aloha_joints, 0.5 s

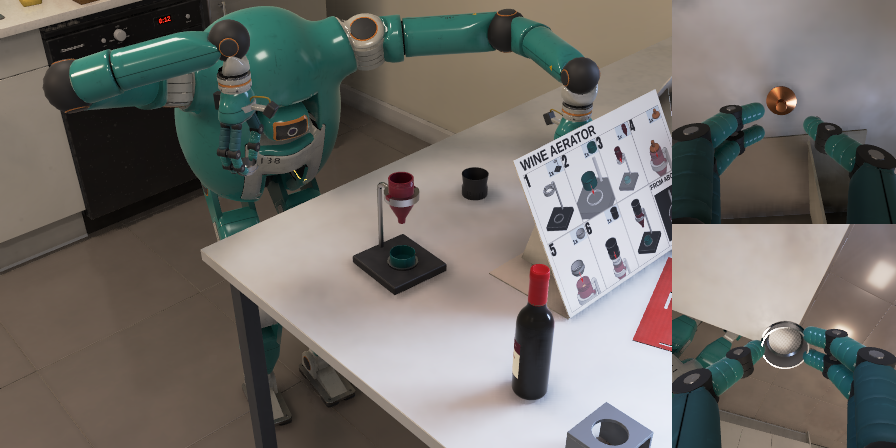R joints 130 78 -71 115 -63 100 -60, 421 -187 239, 0 0 -100, 64 -77 0, 34, tips 0 -26 145, 12 25 146, -12 25 146. L joints 87 86 -57 76 -86 90 107, 552 477 67, 0 0 -100, -8 100 0, 35, tips 0 27 146, 12 -25 146, -12 -25 146. Torso joints 382. Base. Camera 1763 -589 979, -77 33 -54, 43 90 -6
[1.521, 1.496, -0.989, 1.329, -1.506, 1.579, 1.873, 0.28, 0.000, 0.027, 0.146, 0.012, -0.025, 0.146, -0.012, -0.025, 0.146, 2.269, 1.357, -1.239, 2.006, -1.096, 1.749, -1.043, 0.27, 0.000, -0.026, 0.145, 0.012, 0.025, 0.146, -0.012, 0.025, 0.146, 0.382, 0.000, 0.000, 0.000]

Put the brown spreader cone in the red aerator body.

[1.512, 1.492, -0.991, 1.324, -1.507, 1.569, 1.873, 0.23, 0.000, 0.024, 0.145, 0.012, -0.022, 0.146, -0.012, -0.023, 0.146, 2.269, 1.357, -1.239, 2.006, -1.096, 1.749, -1.044, 0.15, 0.000, -0.015, 0.143, 0.012, 0.016, 0.144, -0.012, 0.017, 0.144, 0.382, 0.000, 0.000, 0.000]
